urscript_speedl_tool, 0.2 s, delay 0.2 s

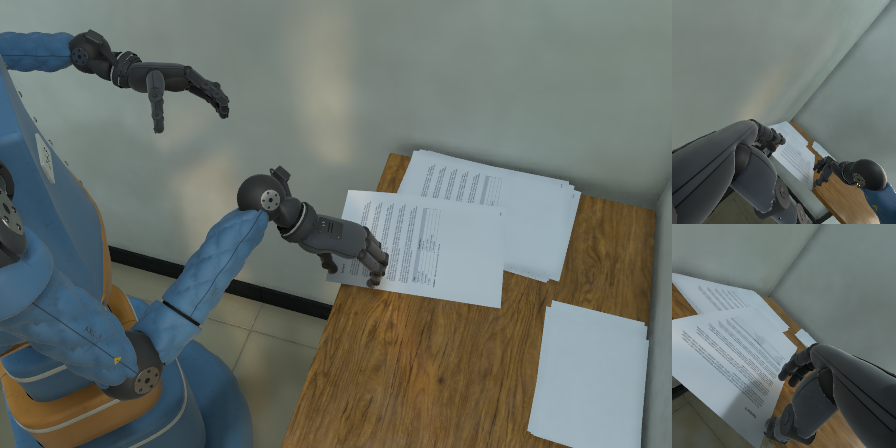R 3 975 641, 16 99 -7, 98 -16 -11, 54, tips 17 12 124, 27 81 125, 6 83 125, -15 79 121. L -270 837 866, 47 29 -83, -86 -5 -50, 96, tips 17 13 122, 29 -106 124, 6 -107 125, -18 -107 121. Camera 1016, -2 80 60, 100 3 0

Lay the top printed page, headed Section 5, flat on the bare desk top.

speedl(in_tool([0.163, -0.067, -0.020, -0.70, -0.02, 0.07]), a=5) # right
rq_move(127) # right
set_thumb([0.000, 0.001, 0.000]) # right
set_index([0.000, -0.002, 0.000]) # right
set_middle([0.000, 0.000, 0.000]) # right
set_ring([-0.001, -0.007, 0.000]) # right
speedl(in_tool([0.000, 0.000, 0.000, 0.00, 0.00, 0.00]), a=5) # left
rq_move(0) # left
set_thumb([0.000, 0.000, 0.000]) # left
set_index([0.000, 0.000, 0.000]) # left
set_middle([0.000, 0.000, 0.000]) # left
set_ring([0.000, 0.000, 0.000]) # left
